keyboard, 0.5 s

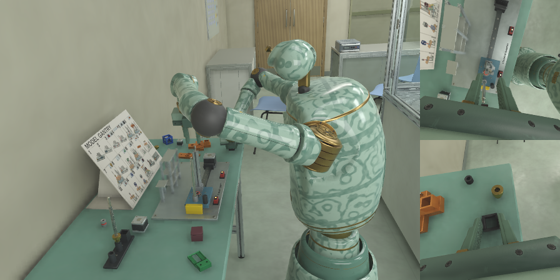R 54 690 1609, 0 72 70, 100 0 0, 31. L -95 456 1148, 4 98 22, 99 0 -15, 28. Base. Camera 704, -3 37 93, 100 8 0

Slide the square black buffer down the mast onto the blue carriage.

R> a1 r8 s4 x5 L> a5 r10 s14 k1 q6
